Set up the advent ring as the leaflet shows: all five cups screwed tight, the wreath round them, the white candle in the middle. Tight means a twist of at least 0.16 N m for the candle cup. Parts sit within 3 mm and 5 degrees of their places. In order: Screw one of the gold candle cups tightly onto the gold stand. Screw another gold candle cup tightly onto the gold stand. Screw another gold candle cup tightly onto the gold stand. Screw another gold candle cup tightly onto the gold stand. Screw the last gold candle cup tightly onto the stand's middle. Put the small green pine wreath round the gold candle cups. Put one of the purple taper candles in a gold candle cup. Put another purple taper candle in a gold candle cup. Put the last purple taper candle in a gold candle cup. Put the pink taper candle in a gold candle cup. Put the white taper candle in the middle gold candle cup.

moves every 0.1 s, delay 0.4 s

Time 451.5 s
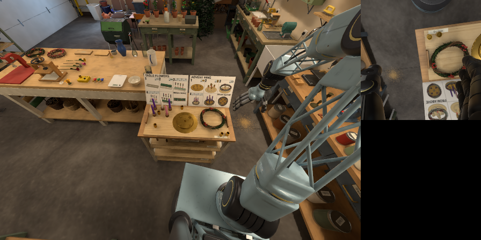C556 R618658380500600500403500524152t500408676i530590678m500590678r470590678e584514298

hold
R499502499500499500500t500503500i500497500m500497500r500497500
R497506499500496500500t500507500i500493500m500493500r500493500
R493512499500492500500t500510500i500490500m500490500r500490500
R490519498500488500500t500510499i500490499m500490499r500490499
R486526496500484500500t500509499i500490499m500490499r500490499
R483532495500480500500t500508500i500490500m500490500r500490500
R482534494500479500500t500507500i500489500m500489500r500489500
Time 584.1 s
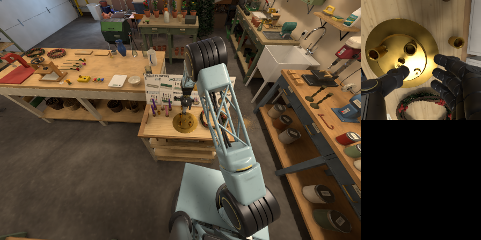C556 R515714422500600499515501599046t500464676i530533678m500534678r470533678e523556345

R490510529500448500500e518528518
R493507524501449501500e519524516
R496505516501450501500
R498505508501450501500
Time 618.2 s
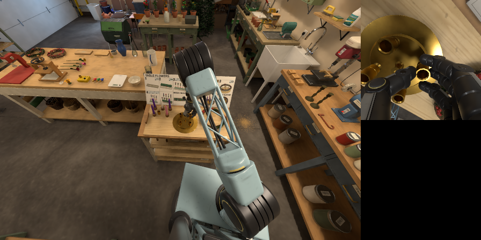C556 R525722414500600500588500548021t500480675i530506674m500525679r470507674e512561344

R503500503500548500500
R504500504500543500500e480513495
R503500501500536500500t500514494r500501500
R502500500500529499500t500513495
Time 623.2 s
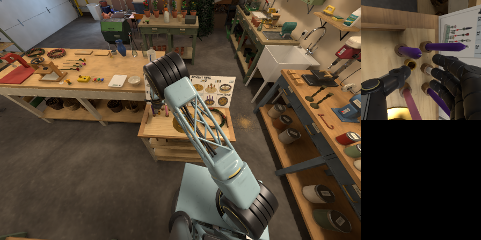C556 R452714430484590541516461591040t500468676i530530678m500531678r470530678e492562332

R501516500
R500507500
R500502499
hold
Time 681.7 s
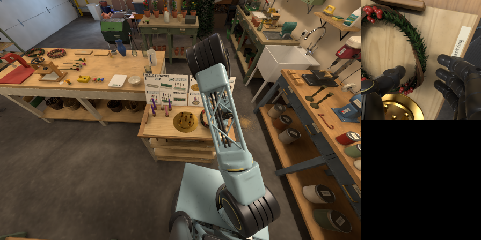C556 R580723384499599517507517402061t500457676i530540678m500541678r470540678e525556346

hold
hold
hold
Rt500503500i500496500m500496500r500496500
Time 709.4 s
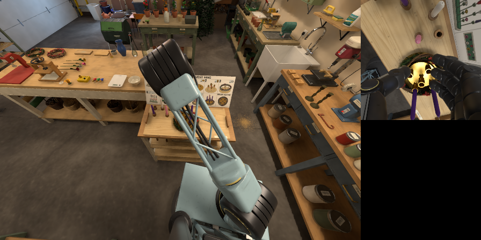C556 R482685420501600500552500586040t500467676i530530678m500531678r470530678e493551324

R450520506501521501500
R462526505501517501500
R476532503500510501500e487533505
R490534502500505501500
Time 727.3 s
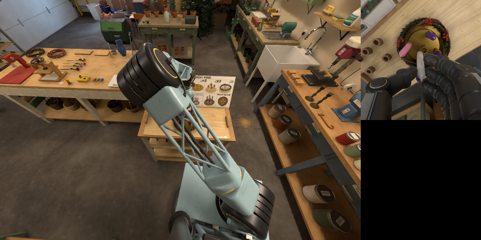C556 R514680406499600500574501433012t500482675i530513677m500517679r470513677e484548313

hold
R500501500t500503499m500495498
R500503501t500504499i500499500r500499500
R500505501
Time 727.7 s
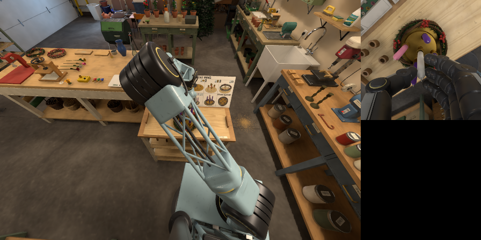C556 R516680405500600500574500433012t500481675i530514677m500517678r470514677e485548313

R500509500t500503499m500496499
R500512500
R500514500t500502499i500501500r500501500
R499514501
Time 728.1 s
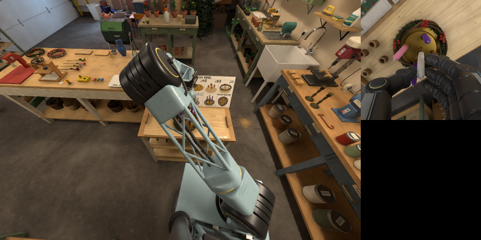C556 R516681405500600500574500433012t500481676i530515677m500516678r470515677e485549314

R499511500t500501500m500496499
R500508500
R501504500
Rt500503499
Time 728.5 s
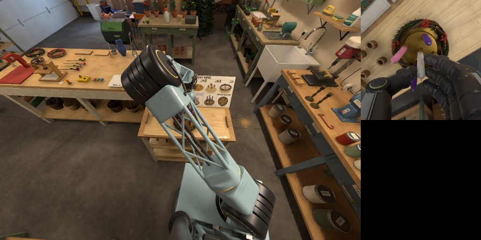C556 R516685406500600500574500433012t500481676i530514677m500517679r470514677e484551316

Rt500503499
hold
Rt500501499m500498499
Rt500501500m500499500
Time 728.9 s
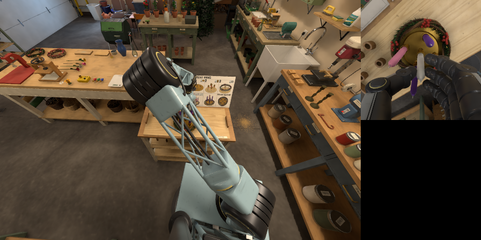C556 R515689406500600500574500433013t500481676i530515677m500516678r470515677e484553317

Rt500499500m500499500
Ri500501500m500501500r500501500
R500500500500499500500t500499500i500502500r500502500
R500494500t500499500m500501500
R500485500t500497500i500504500m500503500r500504500
R501472499t500493499i500507500m500507499r500507500
R503463498t500491500i500511501m500510500r500510501e504483485
R511459496t500490500i500511501m500511500r500511501e507480484
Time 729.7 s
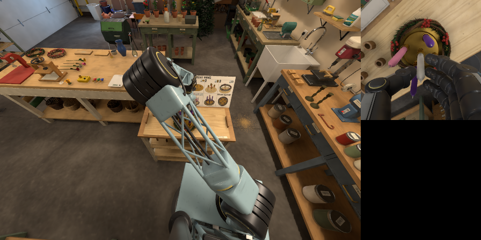C556 R515689406500600500575500433015t500479676i530516677m500518679r470516677e484553317

R519461493e512478486
R532465490r500505500e518477488
R542469488i500502500e521477491
R546472487e523478492
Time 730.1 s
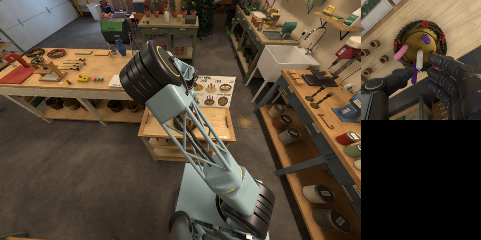C556 R516679406500600500575500433026t500474676i530522677m500523678r470522678e485548313

R544475487e522480493
R534482489e516486495
R523489493e510492498
R511496497e504497500
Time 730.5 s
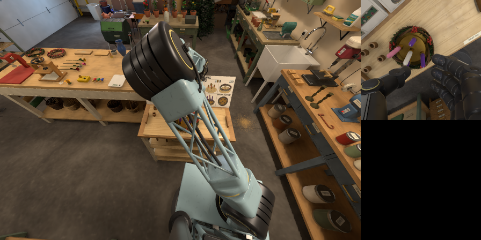C556 R528664402500600500575500433040t500468676i530530678m500531678r470530678e492538308

hold
hold
hold
hold
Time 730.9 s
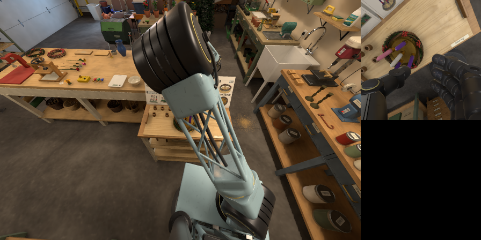C556 R543656397500600500575500433040t500467676i530530678m500531678r470530678e500531305

hold
hold
hold
hold
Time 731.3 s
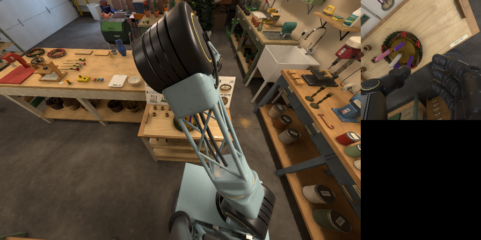C556 R543656397500600500575500433040t500467676i530530678m500531678r470530678e500531305

hold
hold
hold
hold
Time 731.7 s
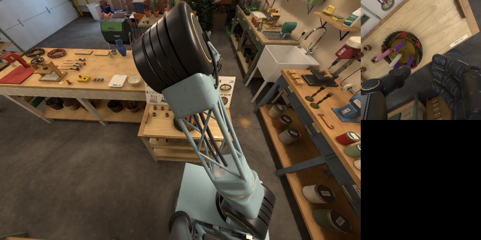C556 R543656397500600500575500433040t500467676i530530678m500531678r470530678e500531305

hold
hold
hold
hold
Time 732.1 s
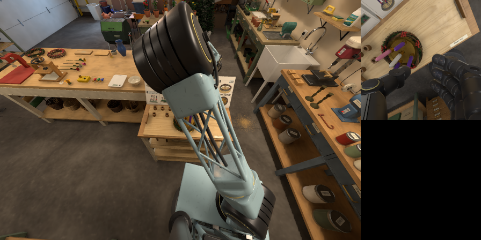C556 R543656397500600500575500433040t500467676i530530678m500531678r470530678e500531305

done
